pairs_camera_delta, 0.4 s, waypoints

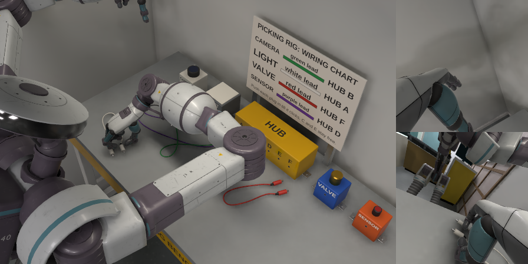R -274 49 1576, -16 71 68, -89 19 -41, 12, tips 24 35 134, 26 81 135, 9 54 93. L -241 -459 1675, 1 67 75, 66 55 -50, 119, tips 22 14 152, 30 -130 154, 6 -130 154. Base. Camera 1209, 0 -67 -74

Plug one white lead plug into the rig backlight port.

R: position x=+0 y=+7 z=+6 grip=+1 thumb thumb_x=+0 thumb_y=+0 thumb_z=+0 index index_x=+0 index_y=+0 index_z=+0 middle middle_x=+0 middle_y=+1 middle_z=+0 | L: position x=+0 y=+0 z=+0 index index_x=+0 index_y=+0 index_z=+0 middle middle_x=+0 middle_y=+0 middle_z=+0
